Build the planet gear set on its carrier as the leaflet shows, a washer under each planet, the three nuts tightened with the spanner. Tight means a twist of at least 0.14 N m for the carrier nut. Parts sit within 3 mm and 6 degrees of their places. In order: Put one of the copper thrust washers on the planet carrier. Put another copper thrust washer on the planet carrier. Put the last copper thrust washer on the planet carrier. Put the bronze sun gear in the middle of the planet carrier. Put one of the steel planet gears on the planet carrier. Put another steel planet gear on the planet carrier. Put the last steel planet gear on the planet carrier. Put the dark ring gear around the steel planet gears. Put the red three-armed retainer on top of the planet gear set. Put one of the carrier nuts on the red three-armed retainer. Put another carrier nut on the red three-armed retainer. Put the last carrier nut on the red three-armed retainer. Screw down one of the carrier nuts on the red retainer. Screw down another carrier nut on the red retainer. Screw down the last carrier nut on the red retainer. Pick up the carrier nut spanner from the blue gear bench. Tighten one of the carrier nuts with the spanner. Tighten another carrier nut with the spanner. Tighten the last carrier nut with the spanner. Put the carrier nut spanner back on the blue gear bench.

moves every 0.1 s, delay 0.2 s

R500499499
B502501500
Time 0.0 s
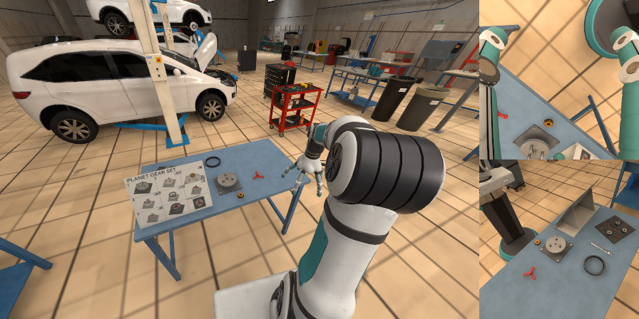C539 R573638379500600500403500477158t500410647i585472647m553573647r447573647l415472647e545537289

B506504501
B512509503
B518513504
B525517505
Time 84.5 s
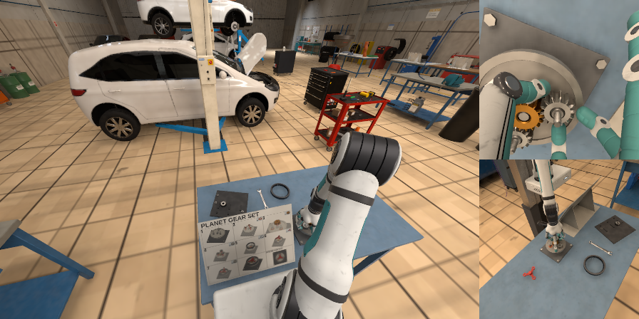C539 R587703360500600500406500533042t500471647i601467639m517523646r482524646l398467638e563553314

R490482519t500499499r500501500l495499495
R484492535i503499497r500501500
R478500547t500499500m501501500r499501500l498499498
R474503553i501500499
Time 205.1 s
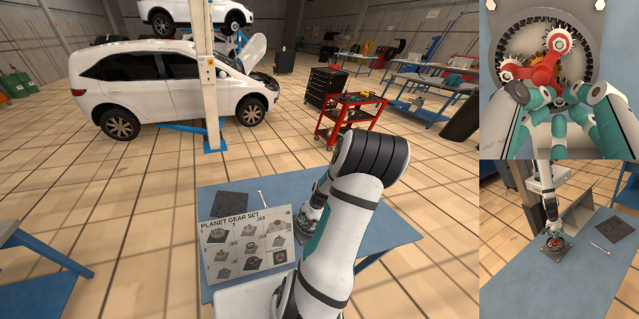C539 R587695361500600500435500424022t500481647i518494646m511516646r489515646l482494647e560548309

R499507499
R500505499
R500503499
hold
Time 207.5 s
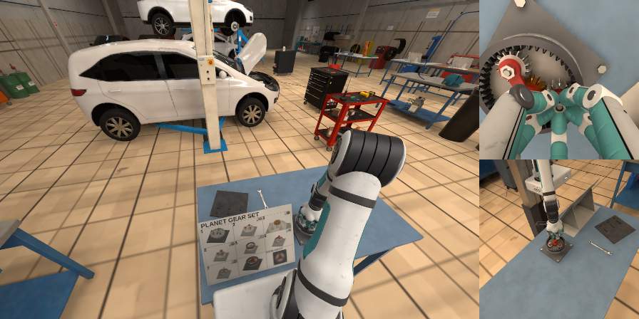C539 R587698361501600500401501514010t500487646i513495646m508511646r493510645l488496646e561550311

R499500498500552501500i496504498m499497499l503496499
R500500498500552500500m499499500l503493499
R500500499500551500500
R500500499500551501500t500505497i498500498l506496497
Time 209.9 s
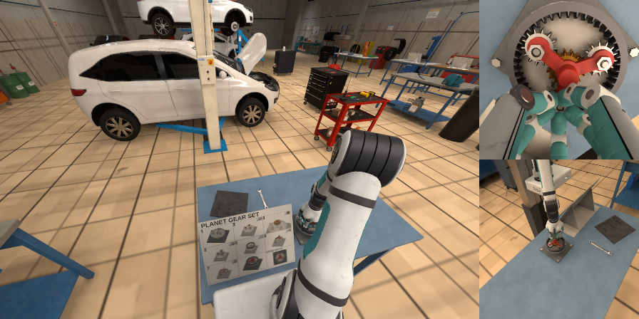C539 R587698361500600500491500400010t500487645i512493645m506512646r492510645l488496646e561550311

Ri496505497
hold
R500499499500495500500i496503498m499496498r503498499l501501500
R500495499500476500500t500501500i499501500m500499500r501499500l501500500
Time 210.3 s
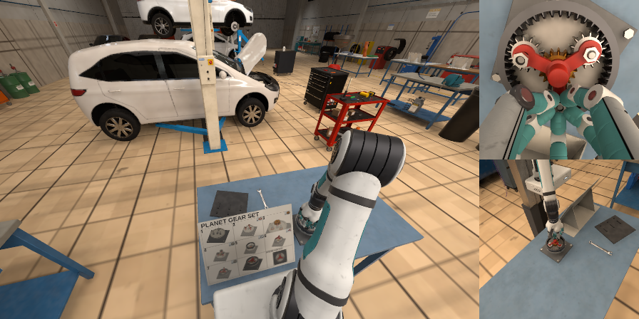C539 R587698361500600500476500403010t500487645i514496645m506512646r492509645l488496646e561550311

R500492499500458500500t500499500i500499500m500501500r500501500l499500500
R500493499500450500500i501499500
R500497499500449501500t500497500i502499500m501501500r499502500l497499500
R500499499500449501500m502501500r499503500l497499500
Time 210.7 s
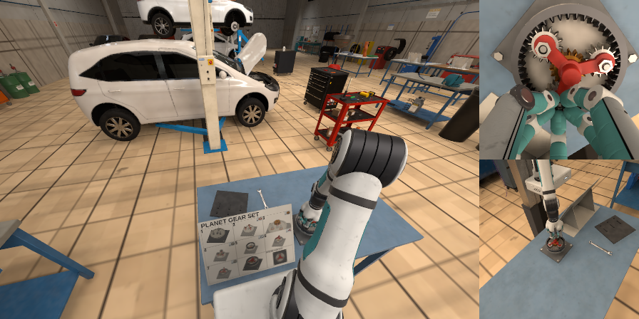C539 R587696361500600500519500402011t500487646i514496646m507513646r492510645l487496646e560549310

R500499499500449500500t500497501i502499501m503501501r499503501
R500499499500449500500l498500501
R500499499500449500500
R500500499500449500500r499501501
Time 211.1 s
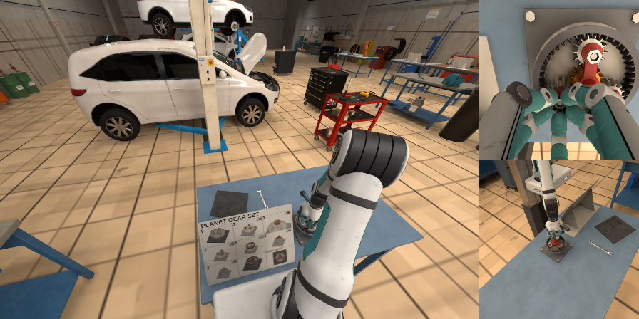C539 R587696361500600500588500452017t500483646i516495646m509514646r491513646l484495646e560549310

R500500499500449500500
R500499499500449501500
R500499499500449501500m501500500
R500499499500449500500
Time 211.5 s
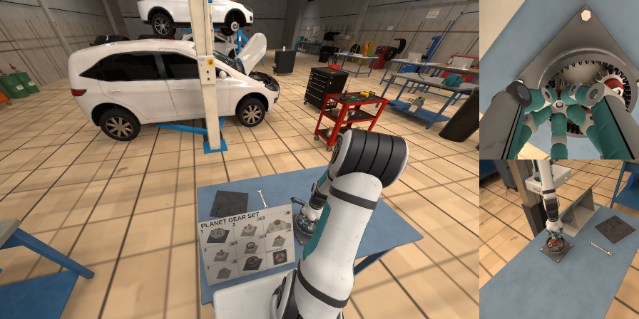C539 R587696361500600499596500527018t500483646i516495646m509514647r490514647l484495647e560549310

R500500499500449500500
R500500499500449500500
R500500499500449500500
R500499499500449500500
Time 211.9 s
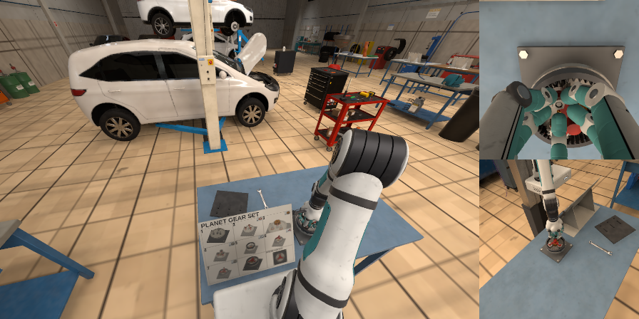C539 R587696361500600499558500582018t500483646i516495646m510514647r490514647l484495647e560549310

R500499499500449500500
R500499499500449500500
R500499499500449500500
R500499499500449500500
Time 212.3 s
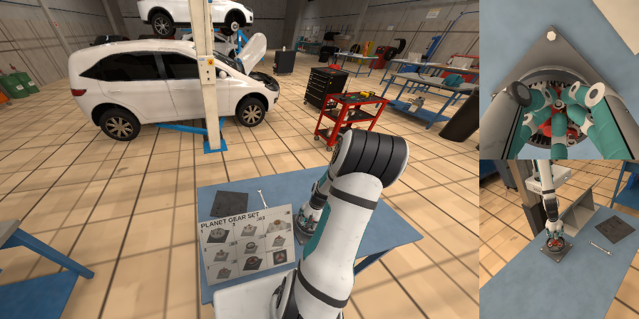C539 R587696361500600500475500597018t500483646i516495646m510514647r490514647l484495647e560549310

R500499499500449500500
R500499500500449500500
R500501500500449500500
R500502499500449500500
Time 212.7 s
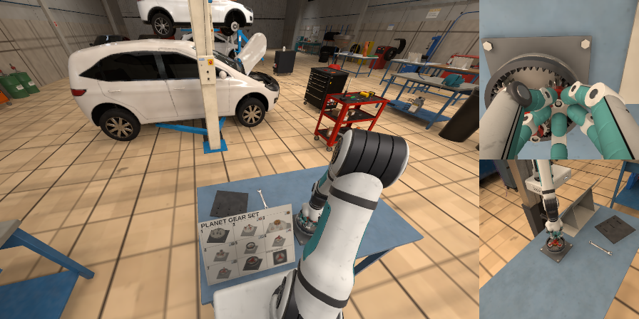C539 R587696361500600500419500559018t500483646i516495646m510514647r490514647l484495647e560549310

R500503499500449500500
R500504499500449500500
R500504499500449500500t500503500i497501500m498497500r502497500l504501500
R500502499500449500500t500501500i498501499m498498499r501498499l503501499
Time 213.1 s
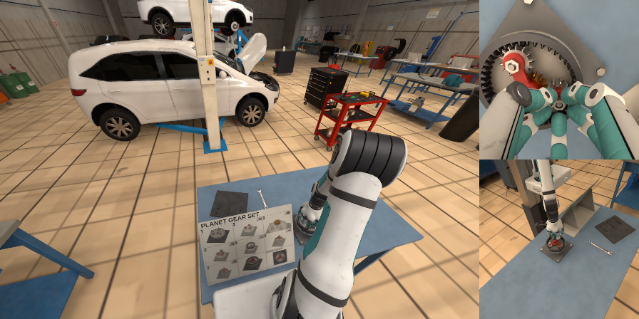C539 R587697361500600500403500476018t500483646i516495646m510514647r490514647l484495647e561550311

R500500499500455500500t500504498i494502496m496494496r504494496l507502496
R500500499500475500500i494502497m496495497r504495497l507502497
Rt500503499
R500499499501499500500l505502498
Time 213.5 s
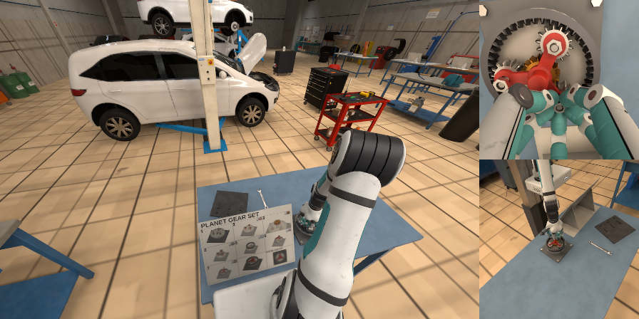C539 R587698361500600500434500425011t500486645i513496645m508511645r492511645l487496646e561550312

hold
hold
R500500499500522501500
R500500499500543501500
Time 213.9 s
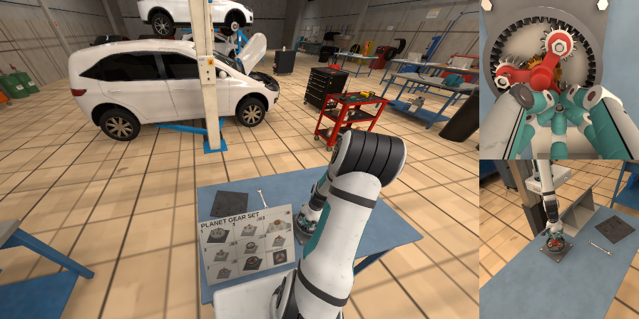C539 R587698361500600501435501424011t500486646i513496645m508511646r492511646l488496646e561550311

R500500499500551500500
R500500499500551500500
R499500499500551500500
R500500499499551500500r501496498l506499497
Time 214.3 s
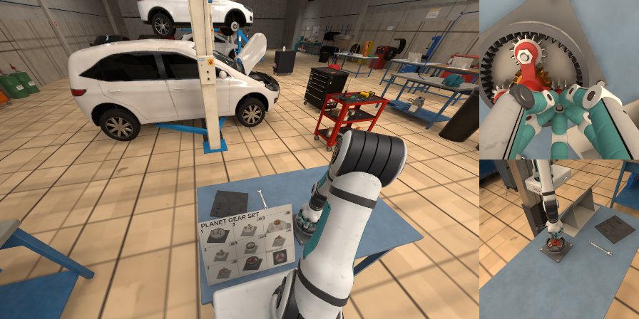C539 R587698361500600501401500485011t500487646i513495646m509510646r493511646l487498646e561550311

R500500499499551500500m496498498r502496498l507495497
R500500499500551500500t500504498i496503498l508492497
R500500498500552500500t500504498i496505498m497497498
R501501498500552500500
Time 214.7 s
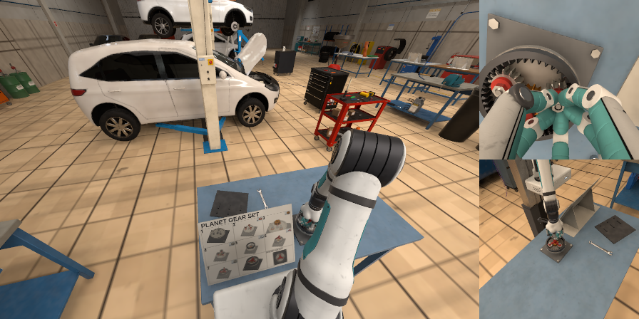C539 R587698361500600500414500550011t500485646i513494646m508510645r495512645l485504646e561550311

R501501498500551500500t500505497l504492499
R500500498500551501500i497502498m498498498
R500500498500551501500
R500500498500551500500
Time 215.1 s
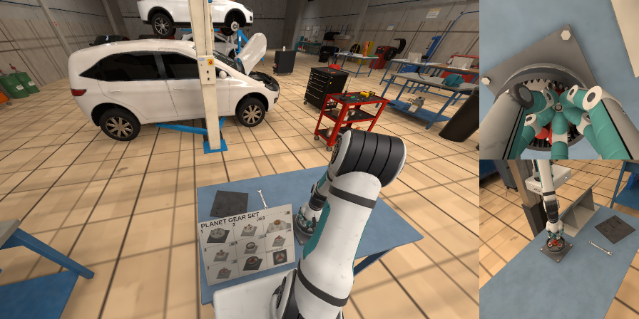C539 R587698361501600500474500597010t500486646i513497646m507510645r493510645l487498646e561550311

R499500499500551500500
R500500499500552500500t500503499r497495499l506502497
R500501498500552501500i496501498r495495499l505504497
R500501498500551501500
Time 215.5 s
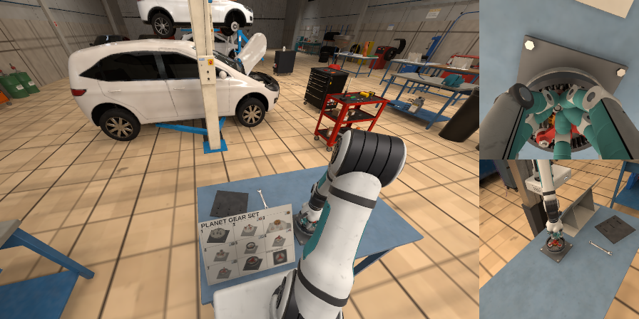C539 R587698361501600500558500582009t500487645i512497645m507510645r496512645l488492646e561550311

R500500498500551500500m499497499r498494498l503505498
R500500498500551500500
R500500498500551500500
R500500498500551501500m496500499r500493497l504505498
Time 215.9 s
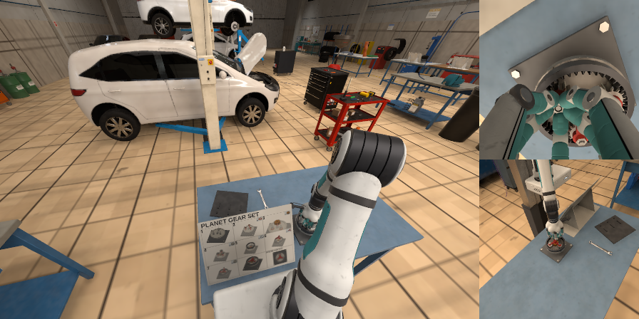C539 R587698361500600500596500527010t500487645i512496645m508509645r493512646l488494646e561550311

R499501498500551501500m495503500
R499501498500552500500i497501498r502493497l504503498
R500500498500552500500m493501499r505495497
R500500498500551500500t500501499m493500498
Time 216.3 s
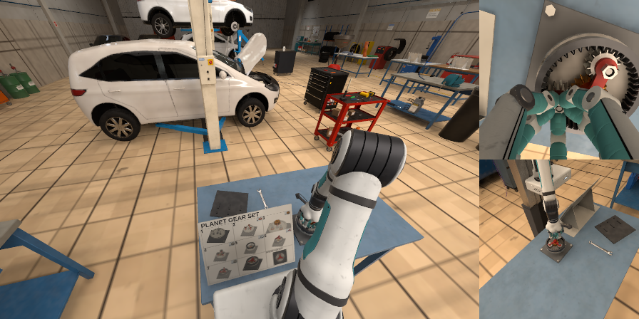C539 R587698361500600500583500444010t500488645i512496645m510509645r491511646l488496646e561550311

R499500498500551500500m493499497r505496497
R499500498500551500500i499503499r505495496l503502498
R500501498500551501500i501504500
R500501498500546501500i501505500m495496497r504494496l502501499
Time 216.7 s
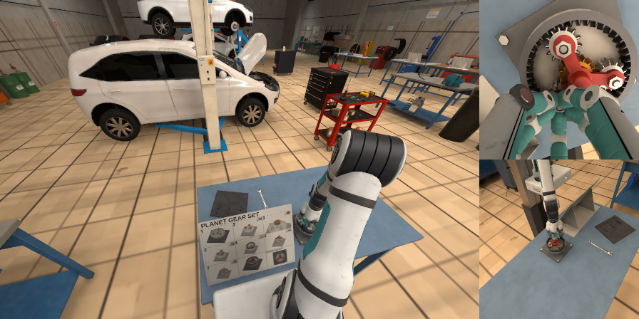C539 R587698361500600500519500402011t500487645i510493644m508511646r493511646l488497646e561550311

R500501499500528500500i499506499m497495497r504495497
Rr504496497
Ri497505498m498495498
hold
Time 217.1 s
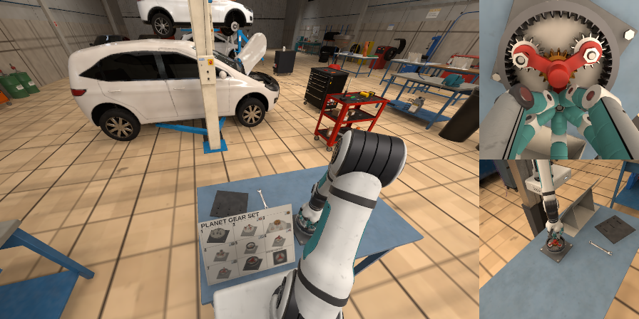C539 R587698361500600500475500403010t500487645i512495646m507512645r492510645l488496646e561550311

R499499499500495500500i498503498m499496498r503497498l501501499
R499496499500476500500t500501500i499501500m499499500r501499500l501500500
R500493499500457500500t500499500i500499500m500501500r500501500l499500500
R500493499500450500500r499501500
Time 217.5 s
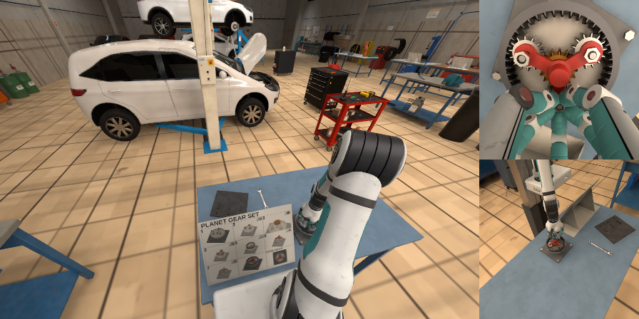C539 R587697361500600500490500400010t500487645i514495646m507512646r492510645l488496646e561550311

R499497499500449500500t500498500i502499500m501501500r498502500l497499500
R499499500500449500500t500497500i503500500m502502500r498502500l497499500
R500499499500449500500t500497501r498502501l497499501
R501499499500449500500i502500501m502501501r499502501
